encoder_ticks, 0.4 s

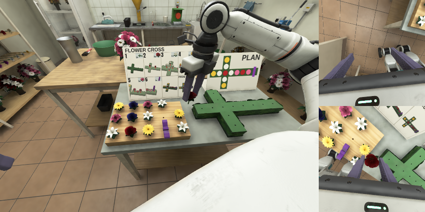R joints 95 66 -76 114 100 -106 41, 396 -306 131, 1 1 -100, 17 -99 -1, 48. L joints 109 69 -82 119 -70 109 -126, 352 309 175, 0 0 -100, 0 -100 0, 128. Torso joints 356. Base. Head -26 46. Camera 142 -35 429, 62 -30 -73, -44 -90 0
3130,2794,1185,3346,3184,846,2510,48,3292,2837,1114,3403,1246,3288,610,128,356,0,0,2048,1753,2577

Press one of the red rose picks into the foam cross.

3109,2973,1214,3333,3167,820,2316,39,3292,2836,1114,3403,1246,3288,610,128,356,0,0,2048,1754,2577
